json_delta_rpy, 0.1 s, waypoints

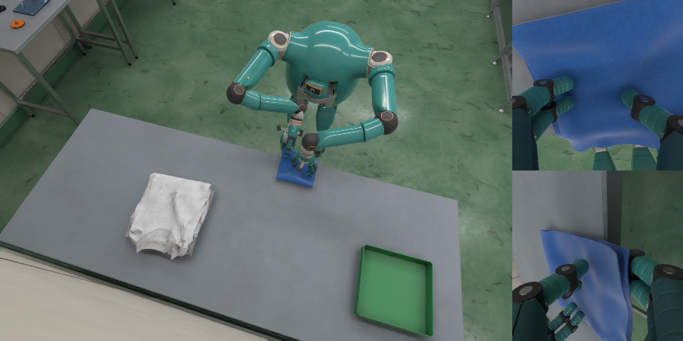R 467 -60 18, 71 0 -71, -71 0 -71, 18, tips 0 -18 145, 12 18 147, -12 18 147. L 530 27 20, 0 1 -100, -23 -97 -1, 50, tips 0 34 146, 12 -33 147, -12 -33 147. Base. Camera 1215 -7 1218, -45 -13 -88, -29 96 1

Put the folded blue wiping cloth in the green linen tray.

{"right": {"position": {"x": -1.4, "y": -0.3, "z": -1.3}, "rotation": {"roll": -0.3, "pitch": 0.6, "yaw": 0.1}, "grip": 0.09, "thumb": {"thumb_x": 0.0, "thumb_y": 4.8, "thumb_z": -1.2}, "index": {"index_x": 0.0, "index_y": -4.4, "index_z": -1.0}, "middle": {"middle_x": 0.0, "middle_y": -4.2, "middle_z": -1.1}}, "left": {"position": {"x": -0.1, "y": 0.0, "z": -0.5}, "rotation": {"roll": 0.0, "pitch": 0.0, "yaw": 0.3}, "thumb": {"thumb_x": 0.0, "thumb_y": 0.4, "thumb_z": -0.4}, "index": {"index_x": 0.0, "index_y": 0.5, "index_z": 0.0}, "middle": {"middle_x": 0.0, "middle_y": -1.1, "middle_z": 0.7}}, "base": {"forward": -0.2, "left": 0.0, "turn_left": 0.0}}
